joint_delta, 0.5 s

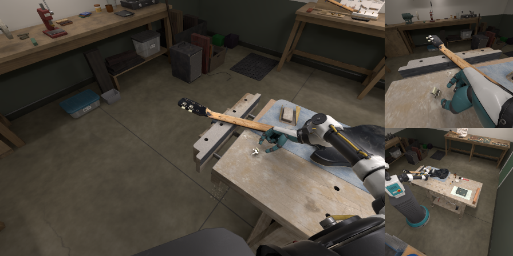R joints -3 62 77 112 -56 -20, 400 -466 40, -2 63 -78, 100 3 0, 19, tips 15 23 125, 15 70 126, 6 43 74, -10 40 66, -21 39 59. Torso joints 461. Base. Head -18 48. Camera 65 -31 661, 64 -20 -74, -31 -95 0

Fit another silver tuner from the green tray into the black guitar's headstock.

R598442345548370442499t500501499i500500500m500500500l500500500 B500500500
